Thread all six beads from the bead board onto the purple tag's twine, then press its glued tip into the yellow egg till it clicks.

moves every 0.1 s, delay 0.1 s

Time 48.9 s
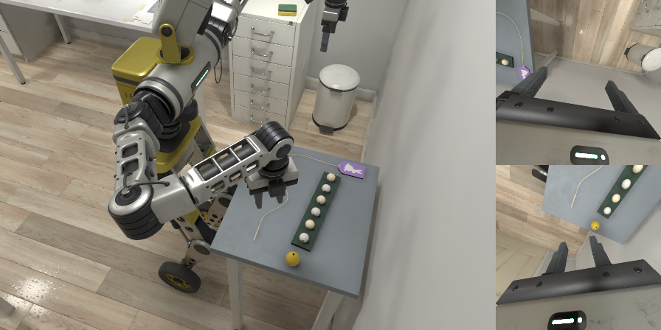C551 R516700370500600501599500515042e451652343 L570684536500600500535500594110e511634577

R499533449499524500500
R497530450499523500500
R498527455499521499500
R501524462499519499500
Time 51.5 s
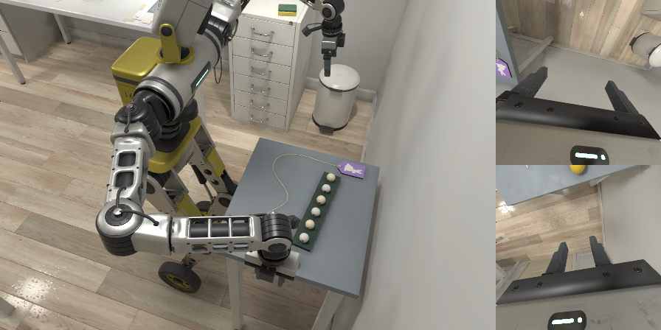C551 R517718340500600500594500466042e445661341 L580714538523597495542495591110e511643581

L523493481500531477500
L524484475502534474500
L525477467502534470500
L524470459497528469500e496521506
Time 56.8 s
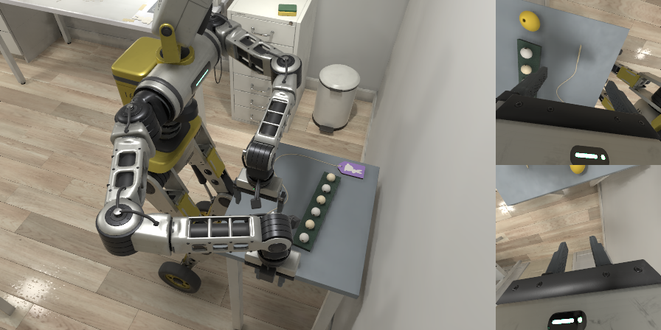C551 R517718340500600500594500466042e445661341 L511728397500600500406500534110e529665466

L499544499500500501460
L498556499500500501462
L498554501
L498536501
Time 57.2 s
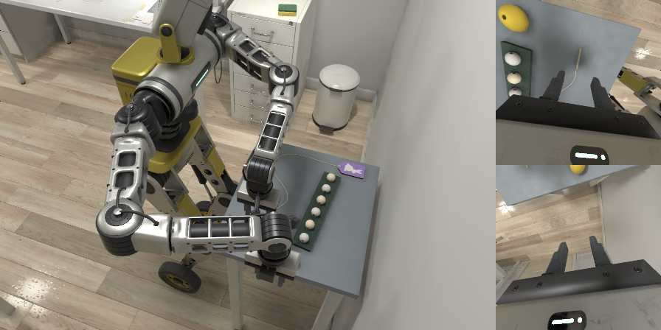C551 R517718340500600500594500466042e445661341 L510747397499600500406499534036e526677465

L500514501
L500502500
hold
L500500500500500500486
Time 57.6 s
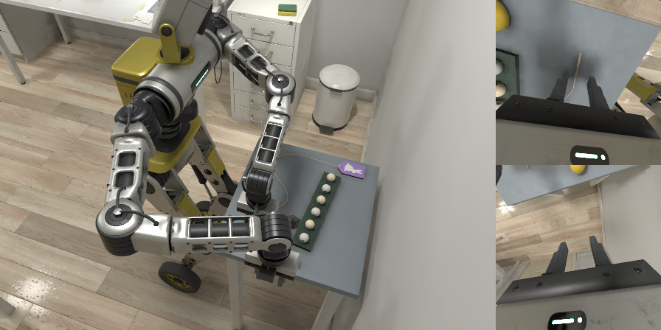C551 R517718340500600500594500466042e445661341 L510754397500600500406500534036e526679464

L501501501
L503502501
L504503502
L504503502
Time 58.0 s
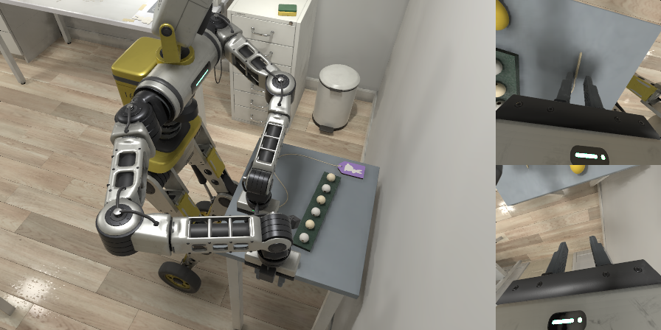C551 R517718340500600500594500466042e445661341 L511754397500600500406500534022e526679465

L504503502
L504503502500499499500
L502504501
L501505500
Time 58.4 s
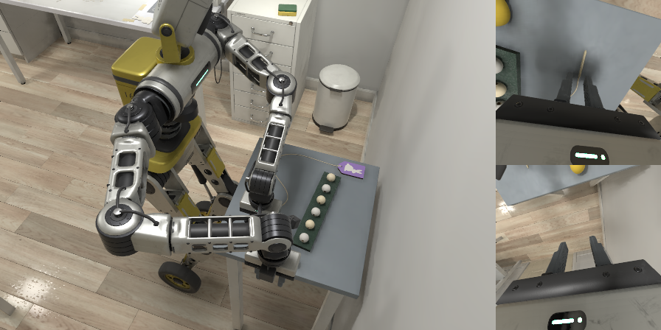C551 R517718340500600500594500466042e445661341 L512756398500600500406500533022e527680466

L500505500
L500505500
L500505500
L500504500
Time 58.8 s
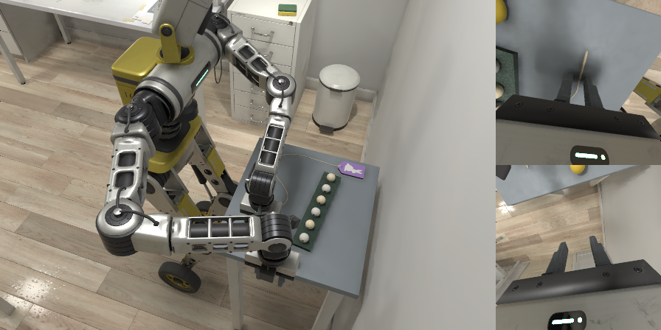C551 R517718340500600500594500466042e445661341 L513758398500600500406500533022e526681465

L500504500
L500505500
L500500500
hold
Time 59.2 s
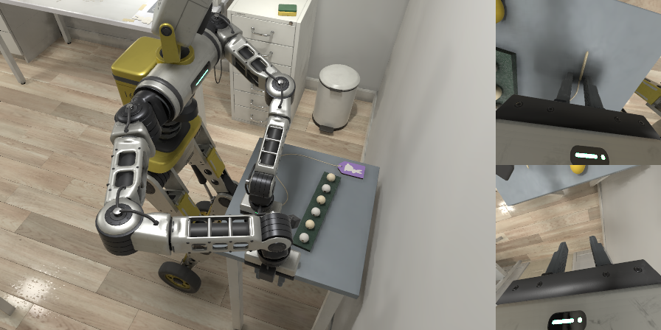C551 R517718340500600500594500466042e445661341 L513758398500600500406500533022e526681465

hold
hold
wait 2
L500500500500500500478
hold
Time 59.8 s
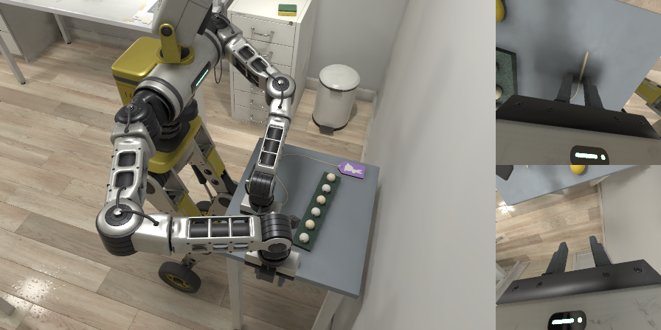C551 R517718340500600500594500466042e445661341 L513758398500600500406500533022e526681465

hold
hold
R501500503 L500499500
R503500507 L500496500
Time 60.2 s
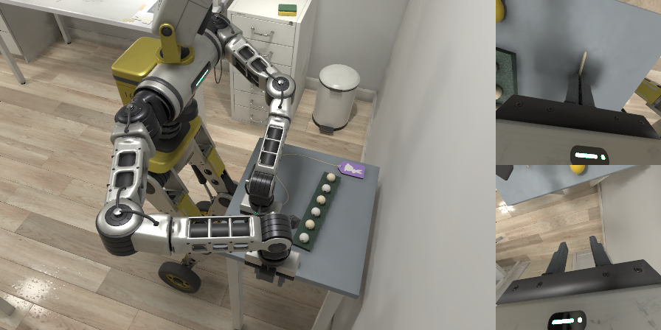C551 R517718341500600500594500466042e445661341 L512758398500600500406500533003e526681465

R508500515 L501492500497500501500
R514500524500501499500 L501489500492498501500
R519500532 L502485502486497502500
R521500540499501498500 L502481504481496503500
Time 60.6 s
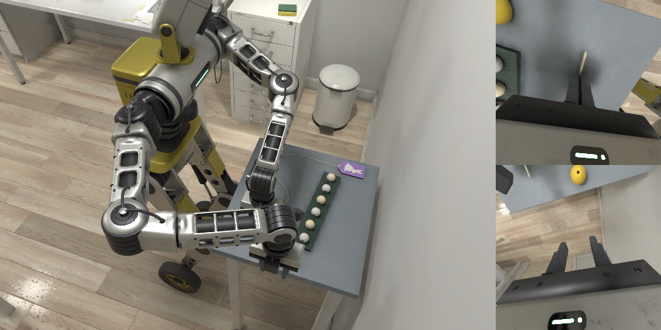C551 R522718350501600500594499465042e450660342 L513754398499599488405503531003e532678471

R523501547499502498500 L504479506478495504500
R526503550500502498500e534495510 L506480508476495504500
R528505551500501498500 L508481511474495504500
R530505552500501498500 L507483515474495505500
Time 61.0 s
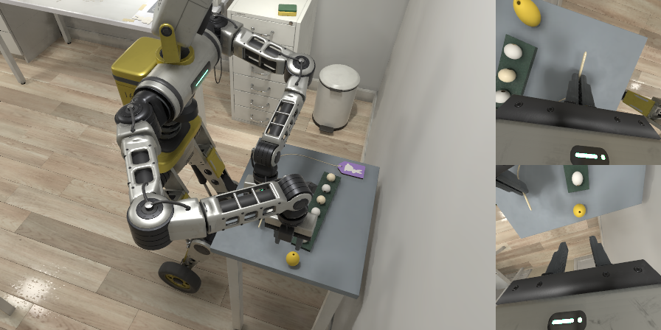C551 R532719369503600499593497463042e465659346 L515746401497591458403507523003e545677492

R530506552500502498500 L507485517474495505500
R529506551499502498500 L508487518474495504500
R530507549499501498500 L509488519474495504500
R531508549500501498500 L509490519474494504500e480551564
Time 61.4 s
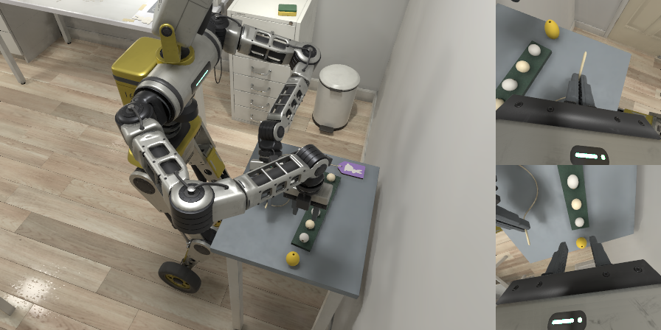C551 R545722392505600497592494461042e483660357 L518739409496567426401507512003e547690519

R530510549500502498500 L509492519474494504500e467555561
R527512547500502497500 L509494519476495503500e458552553
R524514546 L508495519477495503500e451548545
R525518548499501498500 L508495519477495503500e447541538
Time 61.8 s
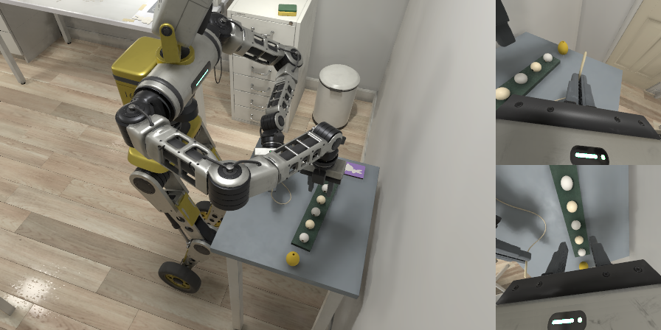C551 R557727413508600497591491459042e498663373 L522734418499535406400504502003e530711542

R527520548499501497500 L509496520477494503500
R526523545500501498500 L509498518480495503500
R523524538500502498500 L507499515483496502500
R518525528 L506499512487496502500e482509507
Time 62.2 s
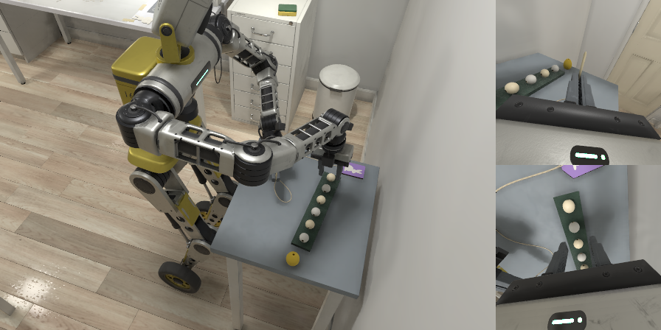C551 R570738436511599496589489457042e508670394 L526732427506500400400498494003e513721552

R513523519499501498500 L505500509491497502500
R508521510 L504500505494498501500
R503517505
R501510502 L500500500499500500500
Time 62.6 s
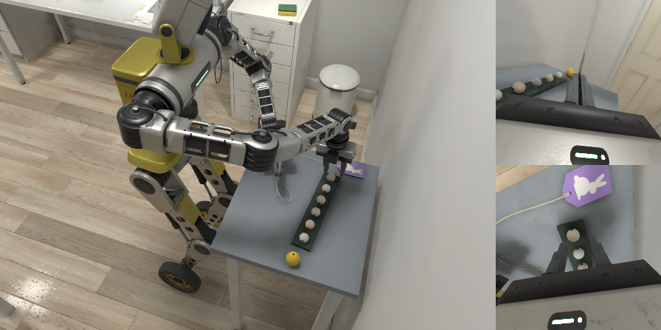C551 R573747442512599495589487456042e510676403 L527732429509491401400496491003e510722553

R500505500500500499500
L500501500
hold
hold
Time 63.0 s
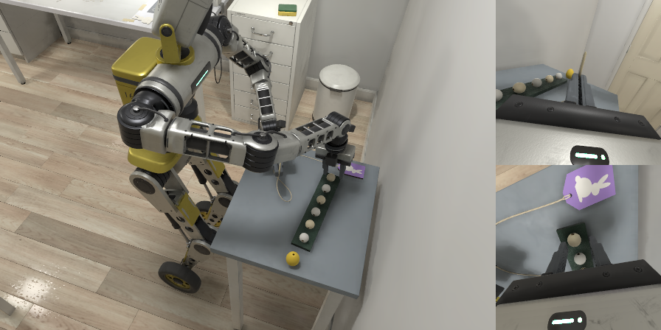C551 R573748442513599495589486456042e510676403 L527732429509490401400496491003e510722553

R499503502
R498508504
R498512505
R499513503
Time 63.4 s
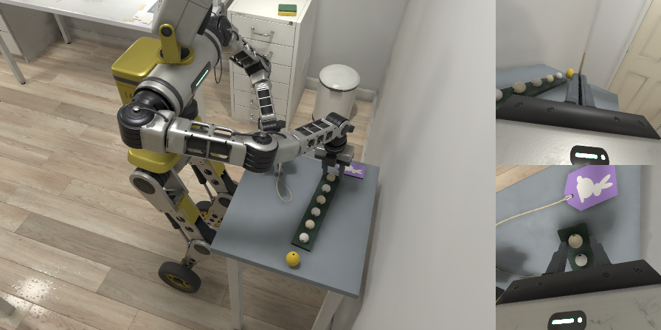C551 R573750443513599495589486456042e510678405 L527732429509490401400496491003e510722553

R499512501
R500508500501500500460
R500504500500500500460
R500501500500500500473
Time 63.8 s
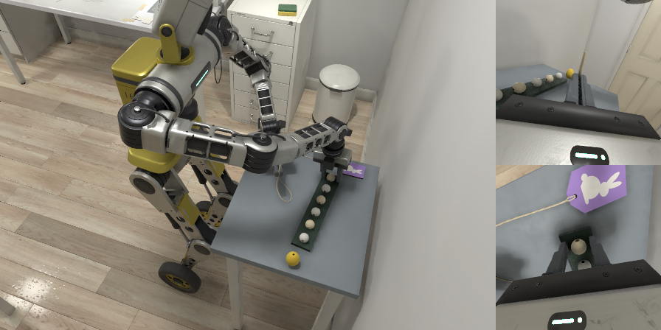C551 R573755443513599495589486456026e509680406 L527732429509490401400496491003e510722553

hold
R500500500
R499495500501500499500
R499487499503500498500
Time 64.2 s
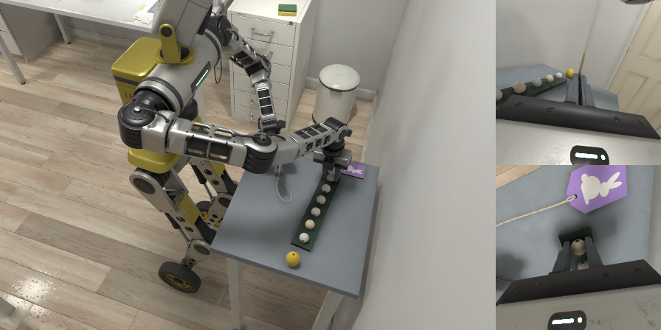C551 R572753444514599496589486456026e509680404 L527732429509490401400496491003e510722553

R497476499510501495500
R493466499517501491500
R485462497521501488500
R478461495524501486500
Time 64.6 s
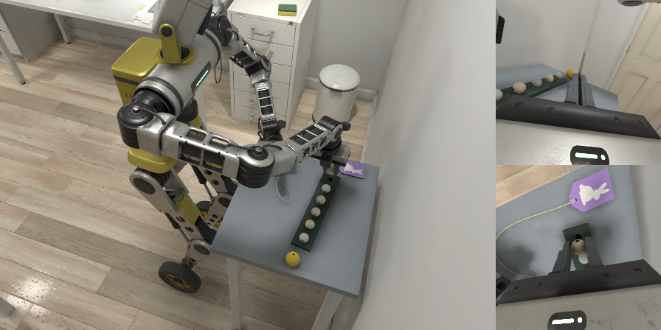C551 R568739442529593521586485451026e504674384 L527732429509490401400496492003e510722553

R473462492525501486500
R468465489526501485500e450505440
R464469488527501485500e441511445
R460470488527500485500e435514453
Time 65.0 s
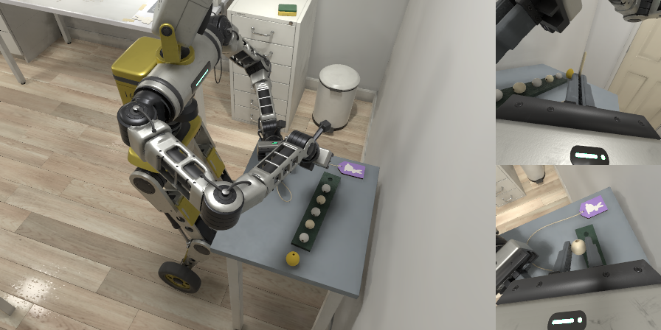C551 R555725438546574549582486444026e483676357 L527732429509490401400496492003e510722553

R457472487527500485500e431514462
R458473487526501485500e431508470
R468482490520501489500e449505483
R479491494513500493500
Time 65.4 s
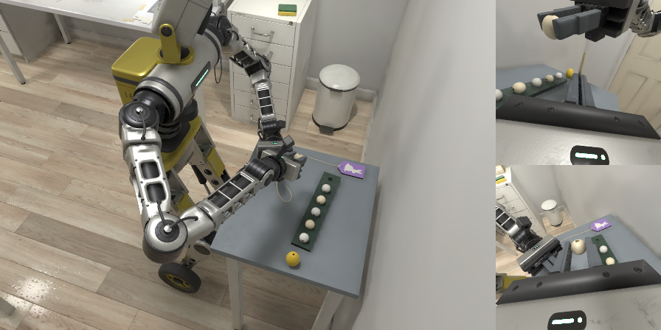C551 R538714433559541569579491439026e456680344 L527732429509490401400496492003e510722553

R485496497509499495500
R486496497508500495500
R486496497509501495500
R488499499509500495500
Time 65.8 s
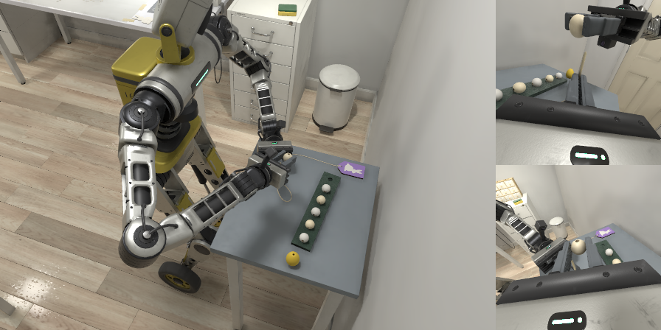C551 R531712431562525574578494437026e446683343 L527732429509490401400496492003e510722553

R490504502508500495500
R492506505508500494500e479535513
R494506505507500495500e482531514
R499504504505501497500
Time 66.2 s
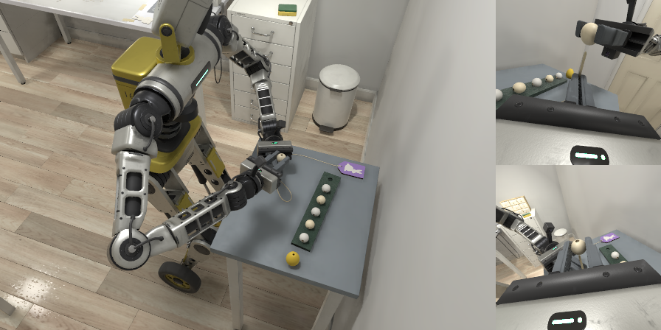C551 R528714433563512576577495437026e436698348 L527732429509490401400496491003e510722553

R502503503503501498500
hold
hold
hold
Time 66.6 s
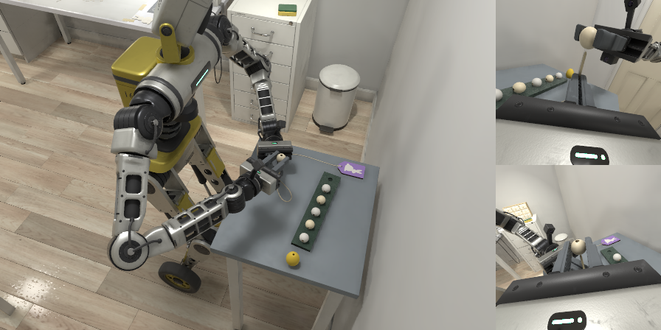C551 R529715433564510576577495436026e435702350 L527732429509490401400496491003e510722553

hold
R499501501498500501500
R499503501495500502500
R499504499496500502500
R499505498
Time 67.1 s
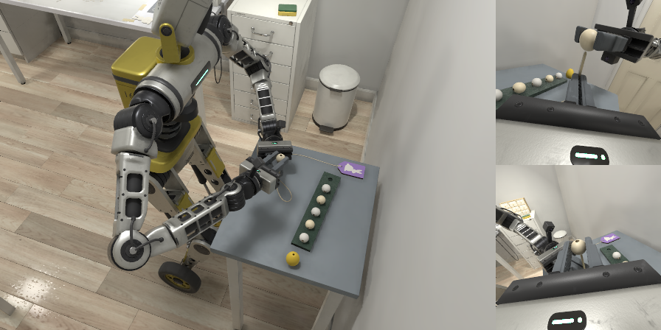C551 R528716433564515575577494436026e437698348 L527732429509490401400496491003e510722553

R499506499
R500505500
R500504500
R500505499
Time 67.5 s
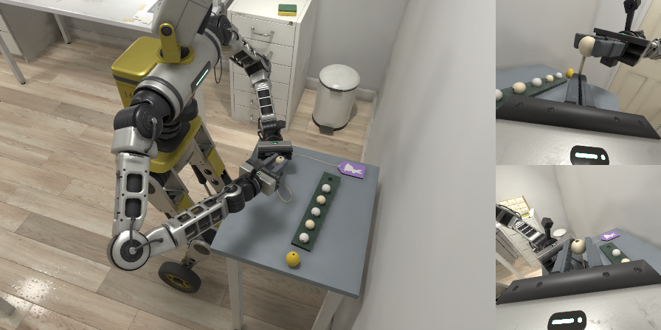C551 R528718433564515576577494436026e436699349 L527732429509490401400496491003e510722553

R500505499
R500505500
R499505500
hold
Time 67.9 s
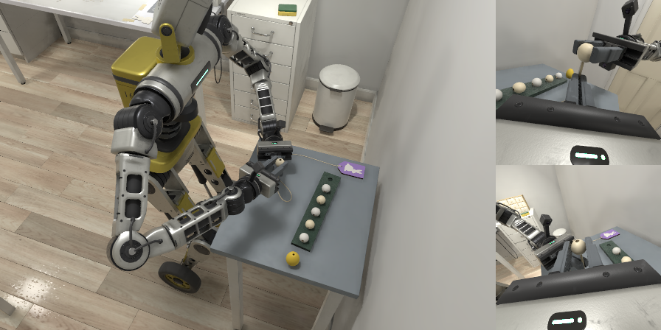C551 R528720433564515575577494436026e435701350 L527732429509490401400496492003e510722553

hold
hold
R500500500500500500514
R500500500500500500511
hold
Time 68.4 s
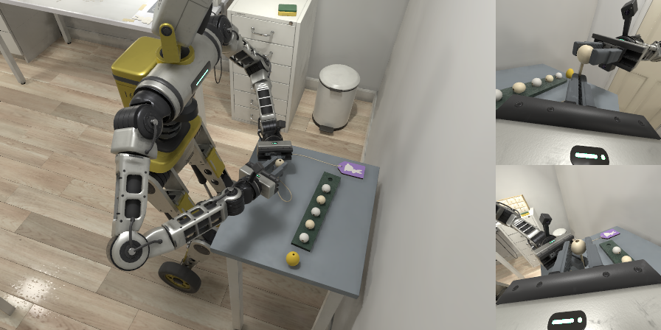C551 R528720433564515575577494436040e435702350 L527732429509490401400496491003e510722553

hold
hold
R501499501
R501499501500500500463
hold
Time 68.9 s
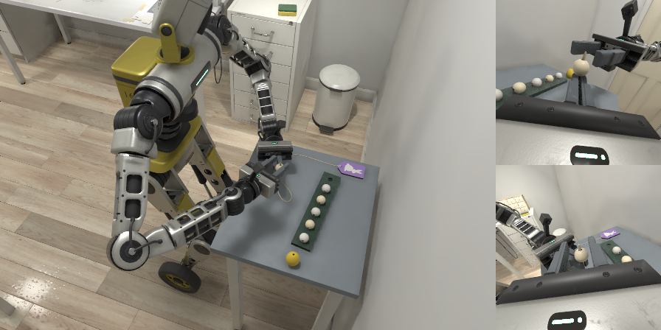C551 R528720433564515575577494436007e435701350 L527732429509490401400496491003e510722553

R500500500
hold
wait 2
L500500500500500500537
hold
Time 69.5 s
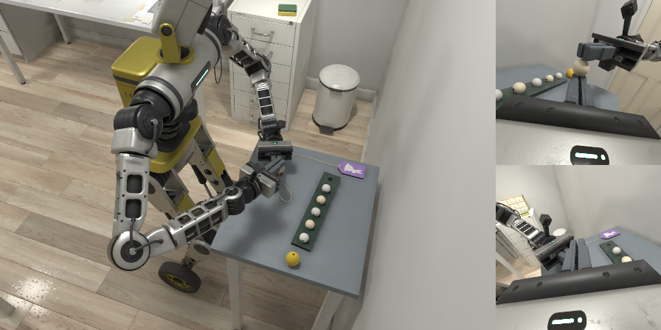C551 R528720433564515576577494436003e435701350 L527732429509490401400496492027e510722553

hold
hold
L500500498
L500501495
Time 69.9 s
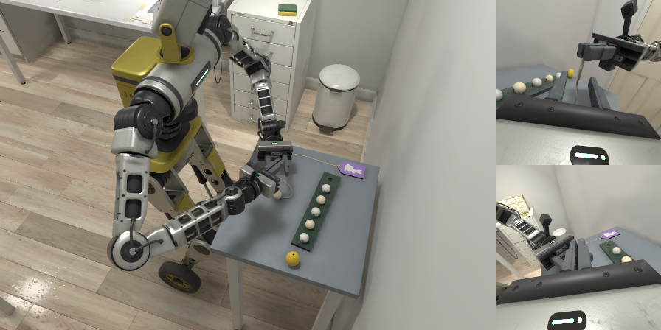C551 R528720433564515575577494436003e435701350 L527732429509490401400496492040e510722553

L500501495
Le504500498
hold
hold
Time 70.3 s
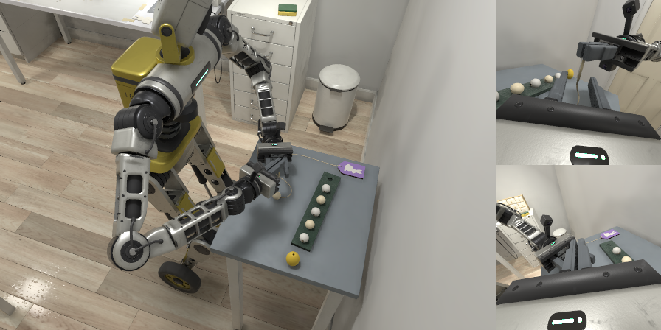C551 R528720433564515575577494436003e435701349 L527732428509490401400496492040e511722552

L500500500
L500500500500500500460
hold
hold
hold
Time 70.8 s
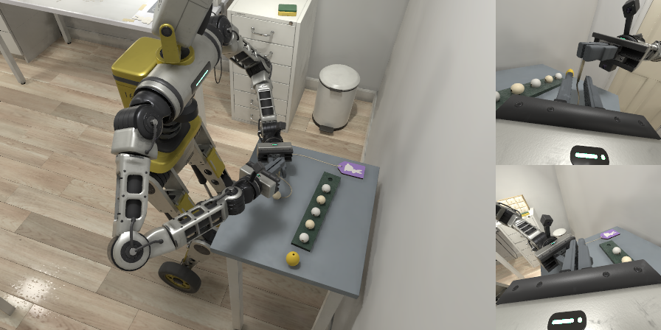C551 R528720433564515575577494436003e435701349 L527732428509490401400496491003e511722552

hold
hold
R500500500500500500517
hold
hold
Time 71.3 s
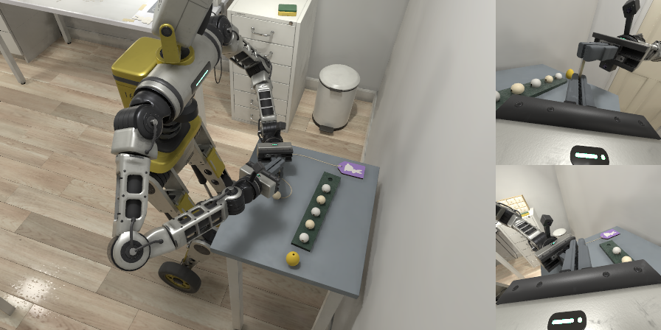C551 R528720433564515575577494436020e435701349 L527732428509490401400496492003e511722552

hold
R499499498500500500522
R496497494
R496495490496499502500
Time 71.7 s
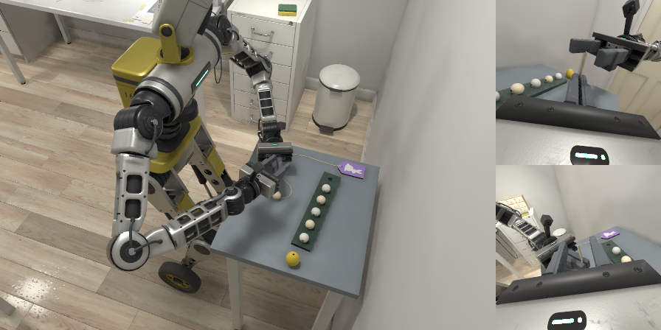C551 R528720432564515575577494436042e434701349 L527732428509490401400496492003e511722552

R502495485491498506500e508469485
R508496481488498508500e514466486
R517501486485498511500e524475491
R526505492483498512500e536489499
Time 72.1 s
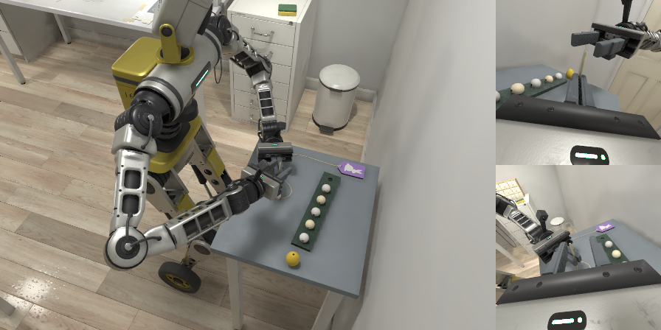C551 R531718425559535573580492440042e441688344 L527732428509490401400496492003e511722552

R532509495482498514500e545497505 L500500499
R535513500479498516500 L500500497
R537517504476498517500 L499499494
R538520508475498517500 L498499492
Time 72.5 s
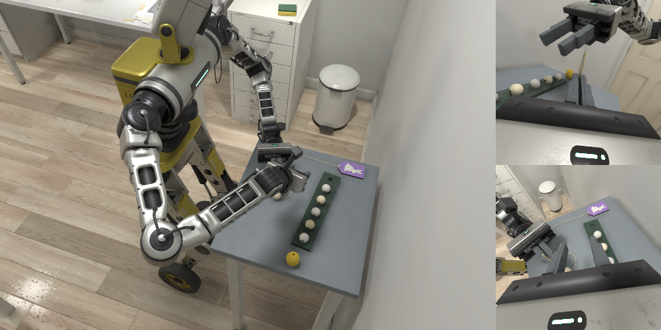C551 R548725426542572555584493446042e465686349 L527732426509490401400496492003e511723551

R536523510475497517500 L497498491e502503493
R532525512475497517500 L497497492e503502493
R527527512476497517500 L497498493e501502494
R522529512477497516500 L498498494e501502495
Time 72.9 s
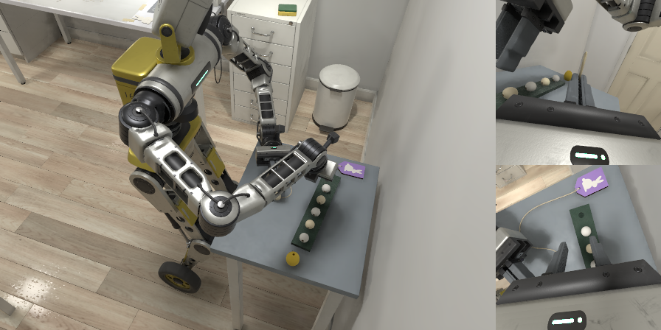C551 R561735430521593529587496451042e493681369 L526731423509490401400496492003e512724548

R517530510479497515500 L499499496e501501497
R510527507483498512500 L499499498e501500499
R504521503488499508500
R501514501493499505500
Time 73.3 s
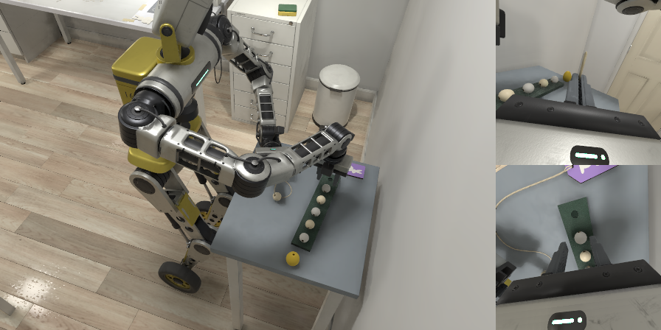C551 R566746433502600504589500455042e506680391 L525731422509490401400496492003e512724547

R500508501496499503500
hold
R499501500
hold
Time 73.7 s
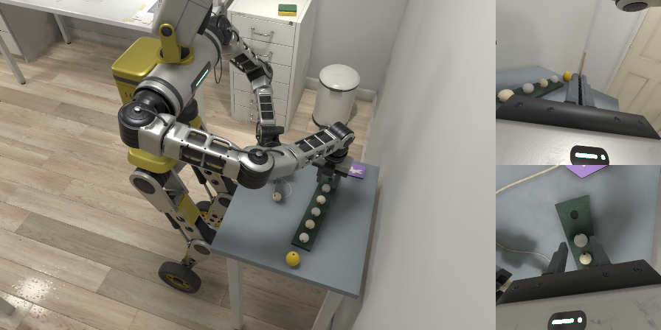C551 R566748433500600500589500455042e507681394 L525731422509490401400496492003e512724547

R500501500
R501502500
R501505499
R501509499
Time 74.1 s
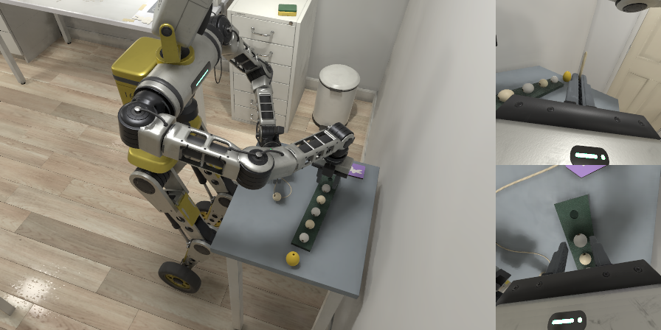C551 R566749433500600500589500455042e507681394 L525731422509490401400496492003e512724547

R502512499
R502513499
R501511500
R500508500500500500460
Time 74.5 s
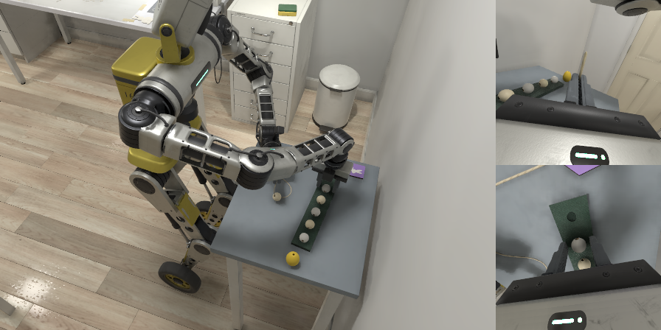C551 R567754432500600500589500455042e507684396 L525731422509490401400496492003e512724547

R500504501500500500460
R500501501500500500490
R500501500500500500490
R500500500500500500490
R499495500501500499490
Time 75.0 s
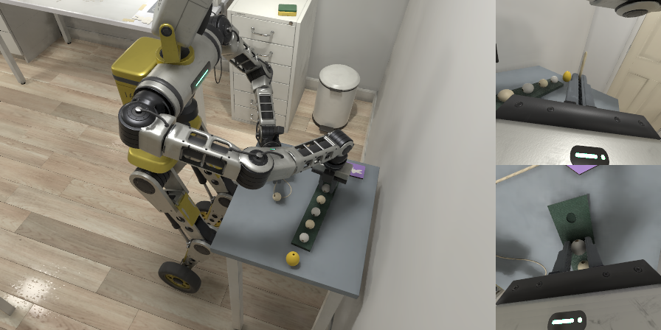C551 R567755432500600500589500455026e507684397 L525731422509490401400496492003e512724547

R499487501504500497500
R497476502511501492500 L500500500
R492467502518503488500
R485463500522503485500
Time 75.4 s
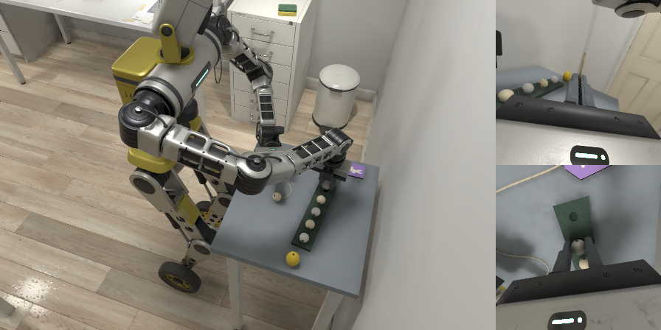C551 R566747433508599511589497454026e502682382 L525731422509490401400496492003e512724547

R479463498524503484500
R473464496526503484500
R469464494526503483500
R467465493526503482500
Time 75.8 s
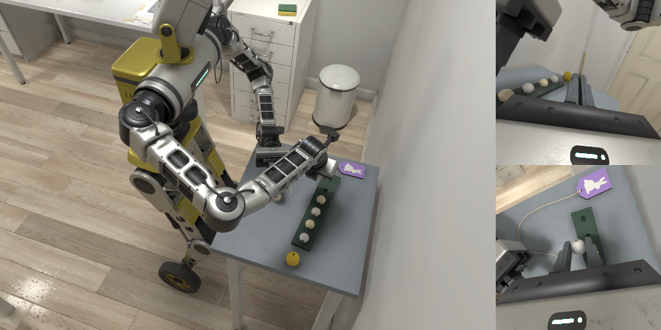C551 R554729431536580547585493447026e480685357 L525731422509490401400496492003e512724547

R465467493526503482500
R464471493526502483500
R464475493525502484500
R467481494521502485500
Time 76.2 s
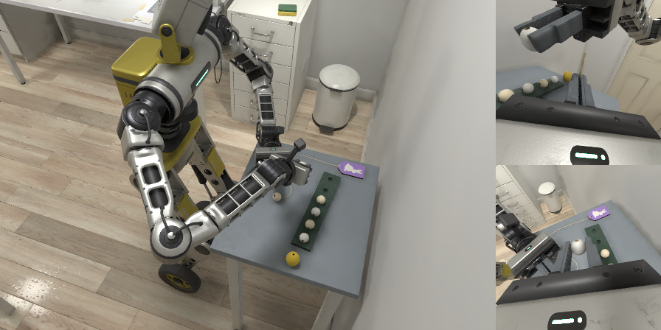C551 R540717429553550568581493442026e451689345 L525731422509490401400496492003e512724547

R470485496518502487500
R475491498516502489500
R481499500514502491500e466522509
R488504502510502493500e475525512
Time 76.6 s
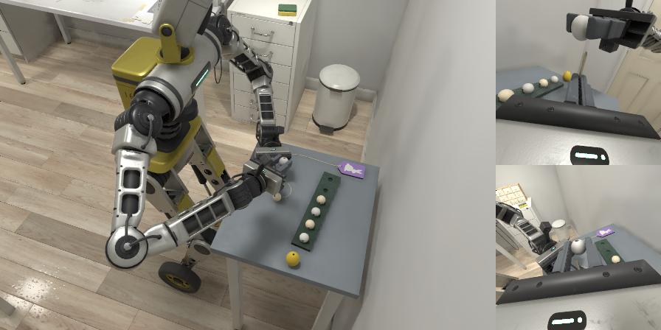C551 R527712427562518576578495437026e433694346 L525731422509490401400496492003e512724547

R496505502506501495500e486522512
R500504501504500497500e495514508
R501502501e499506503
Re500502501
